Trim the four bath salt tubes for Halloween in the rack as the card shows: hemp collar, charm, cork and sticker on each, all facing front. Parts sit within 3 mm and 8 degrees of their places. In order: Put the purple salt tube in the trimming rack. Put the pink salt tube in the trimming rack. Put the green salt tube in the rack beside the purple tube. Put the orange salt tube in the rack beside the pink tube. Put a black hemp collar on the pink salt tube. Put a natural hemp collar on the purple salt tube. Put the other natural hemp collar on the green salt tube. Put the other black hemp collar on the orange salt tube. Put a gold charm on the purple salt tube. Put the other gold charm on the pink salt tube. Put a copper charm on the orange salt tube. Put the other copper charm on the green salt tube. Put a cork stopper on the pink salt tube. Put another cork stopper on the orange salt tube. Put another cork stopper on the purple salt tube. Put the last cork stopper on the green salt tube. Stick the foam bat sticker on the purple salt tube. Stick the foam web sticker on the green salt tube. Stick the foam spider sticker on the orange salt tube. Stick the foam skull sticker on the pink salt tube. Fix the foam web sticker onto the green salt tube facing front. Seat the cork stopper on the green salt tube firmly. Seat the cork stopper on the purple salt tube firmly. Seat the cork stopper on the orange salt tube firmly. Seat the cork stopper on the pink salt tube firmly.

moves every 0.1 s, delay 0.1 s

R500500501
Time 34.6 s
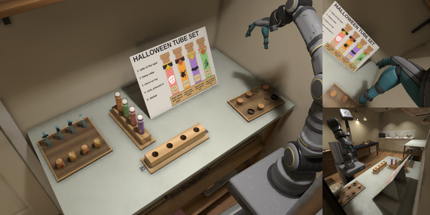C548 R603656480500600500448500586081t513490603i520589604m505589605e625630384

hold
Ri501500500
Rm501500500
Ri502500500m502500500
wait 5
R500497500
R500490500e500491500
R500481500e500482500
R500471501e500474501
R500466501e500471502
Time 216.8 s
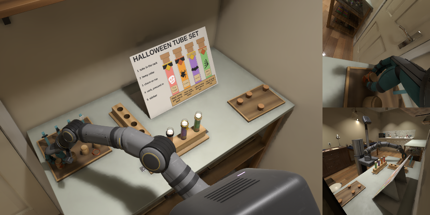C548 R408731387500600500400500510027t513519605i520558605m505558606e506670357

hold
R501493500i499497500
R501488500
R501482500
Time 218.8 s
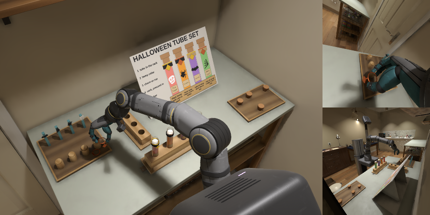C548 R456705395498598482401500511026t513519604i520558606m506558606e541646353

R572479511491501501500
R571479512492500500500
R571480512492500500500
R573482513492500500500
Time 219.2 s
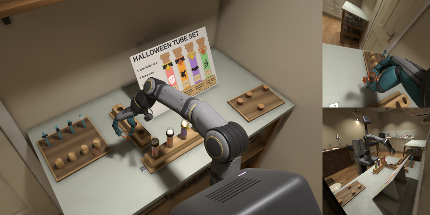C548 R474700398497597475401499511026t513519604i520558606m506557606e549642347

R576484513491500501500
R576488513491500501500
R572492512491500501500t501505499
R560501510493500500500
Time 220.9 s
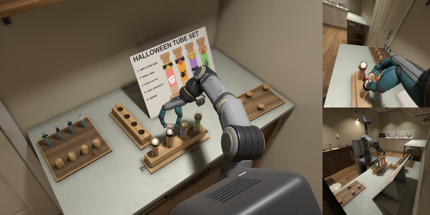C548 R516696405495591459401500512026t513519604i520558606m506557606e558643348

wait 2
R501502500501503501500
R502505500503505502500
R504507500504507503500
R504508500504506503500
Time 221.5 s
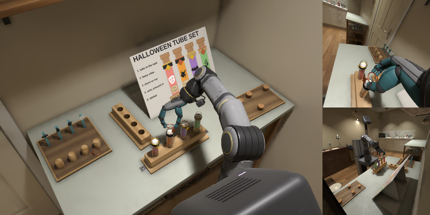C548 R516697405494592460401499514026t513519604i520558606m506557606e558642347

R503508501e504498494
R502507501501502501500
R500506501
hold
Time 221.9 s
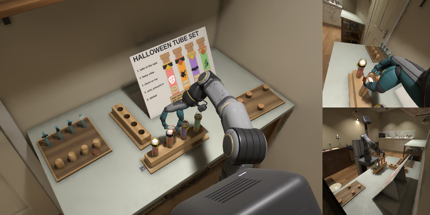C548 R517699405489593464402496519026t513519604i520558606m506557606e559641344

hold
R500500500
hold
hold
hold
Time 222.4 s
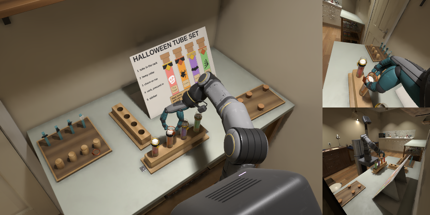C548 R517700405489593464402496519026t513519604i520558606m506557606e559641345

R499500499501501500500
R498500498502501500500
R499500497503501500500
R499500497505500500500
R500500497508500499500
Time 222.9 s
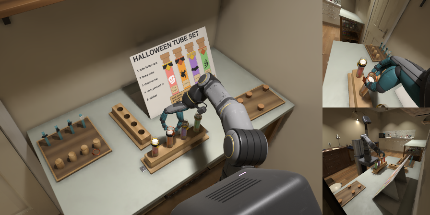C548 R517700405489593465402496520026t513519604i520558606m506557606e559641343

R499501497512500498500
R499501497514500497500
R499501497516500497500
R499502497517500497500
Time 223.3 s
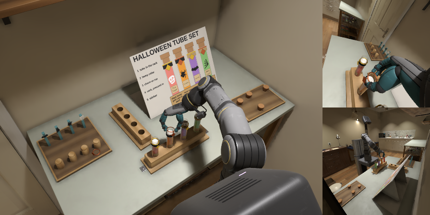C548 R516700404490596475402495519026t513519604i520558606m506557606e556639338

R499502498517500497500
R499503498517500496500
R499502499516500497500
R499502499514500497500
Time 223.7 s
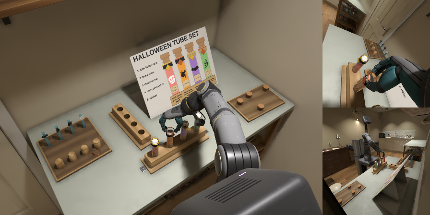C548 R516701403493599492402495518026t513519604i520558606m506557606e551637330

R500503499510500498500
R500505500
R499507501
R499507502
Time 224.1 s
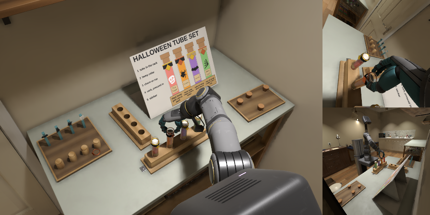C548 R516702403496600505402495518026t513519604i520558606m506557606e546636324

R498507502
hold
hold
hold
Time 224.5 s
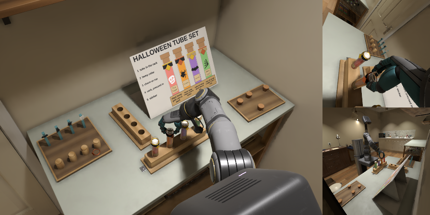C548 R516704404496600505402495518026t513519604i520558606m506557606e547636325

hold
Rt500503499m500498499
Rt500501500i500499500m500499500
Rt500499500i500501500m500501500
Rt500499500i500502500m500502500
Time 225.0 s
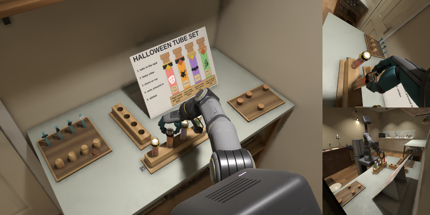C548 R516704404496600505402495518027t513518604i520558606m506557605e547636325

R500500501t500498500i500503500m500503500
Rt500498500i500503500m500503500
Rt500495500i500507500m500507500
Rt500494500i500508500m500508500
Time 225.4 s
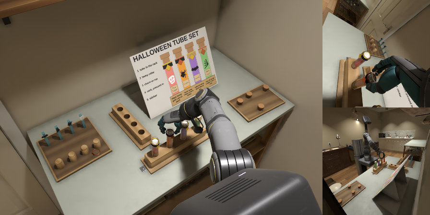C548 R516704404496600505402495518032t513516604i520561606m506561606e547636325

Rt500496500
hold
Ri500501500
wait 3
R501497501
R501487501
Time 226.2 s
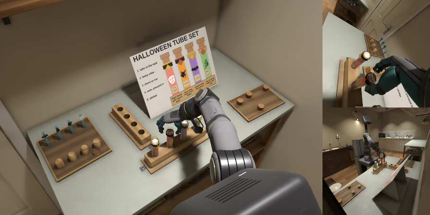C548 R516704404496600505402495518044t513511604i520568606m506568606e547636325

R497476502500501500500
R482469506499504500500
R463468511499508499500
R445471514498511499500
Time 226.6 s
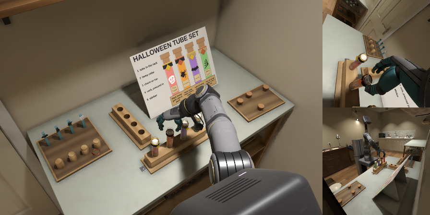C548 R515699404496600505402495519044t513511604i520568606m506568606e546636324

R433475516498513499500
R426478516498514499500
R423480518498514499500
R423482519498514500500
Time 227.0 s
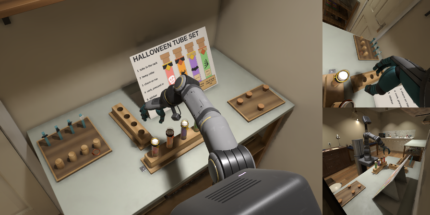C548 R500692408498600503404498529044t513511604i520568606m506568606e547636328

R426485520498514500500
R435490518499512501500
R447495516499510500500
R465498511
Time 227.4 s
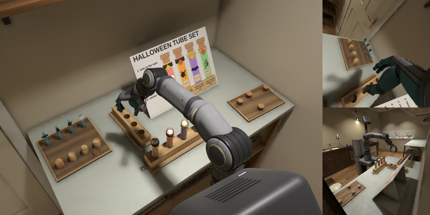C548 R475686414500600500410500543044t513511604i520568606m506568606e548640343

hold
hold
hold
hold
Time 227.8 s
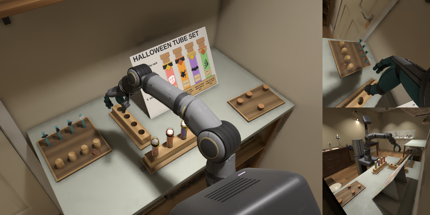C548 R467686416500600499412501548044t513511604i520568606m506568606e544643349

hold
Rt500499500i500501500m500499499
Rt500495501i498506501m499491496
Rt500487501i496514500m498477484
Rt500482499i494516499m499472468
Rt500483498i495515497m501479464
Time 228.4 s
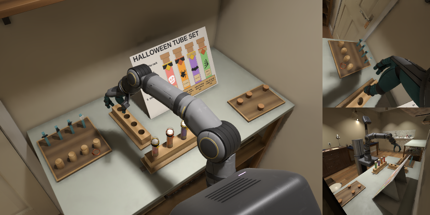C548 R467686416500600500412500548047t513506605i519574607m504558601e544643349

Ri496509498m501490473
hold
Rm500499495
hold
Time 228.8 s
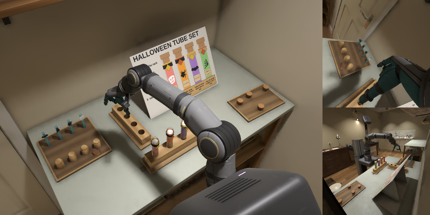C548 R467686416500600500412500548060t513490603i513589604m505537566e544643349

B500504500
B499516501
B498531502
B497539503
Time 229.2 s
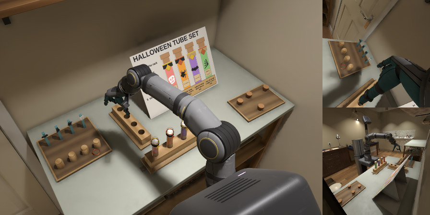C548 R466686415500600499412500548060t513489603i513587604m505537563e542643348

B498534503
B499519502
hold
hold
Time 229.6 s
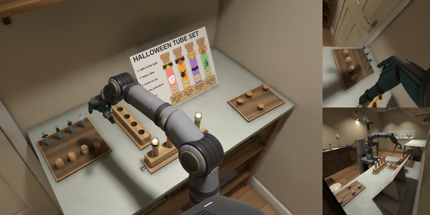C548 R453686405501600500412500547060t513489603i513587604m505537563e532643340

hold
hold
hold
hold
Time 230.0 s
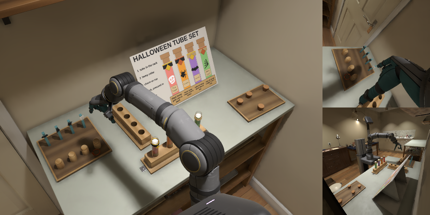C548 R454686406500600500412500547060t513489603i513587604m505537563e532643340

R499504500499507501500t500502501i500498501
R497509499499515501500t500507501i500492501
R494515497498524502500t500511501i500488501
R492519497498531502500t500512501i500488500
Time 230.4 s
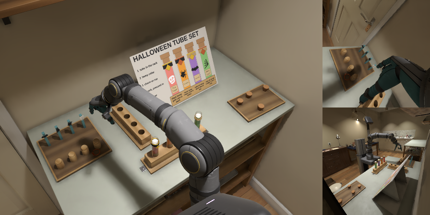C548 R454687406500600499416500554055t513492604i513582606m505537563e532643339

R491521496498535503500i500490500
R491523496498538503500t500507500i500489500
R491524495498538504500t500504498i500488500
R490524496498539504500t500507499i500489500
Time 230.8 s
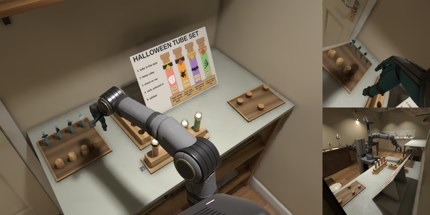C548 R451694405496600497440500580036t513504605i513568606m505537563e529641334

R490525496499539504500t500508500i500488500
R489526497499539504500t500510500i500494500
R489528496500539504500t500511500i500494500
R488530496500539505500t500510500
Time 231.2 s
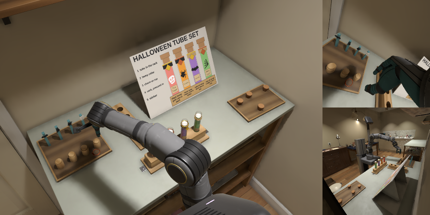C548 R448702403491600497476501597021t513513605i513557606m505537563e523642333

R487531496501539505500t500502500
R486534495501539505500t500503499i500494498m500500498
R485538493501539504500t500502500i500499500m500500499
R485542492502537504500i500499500
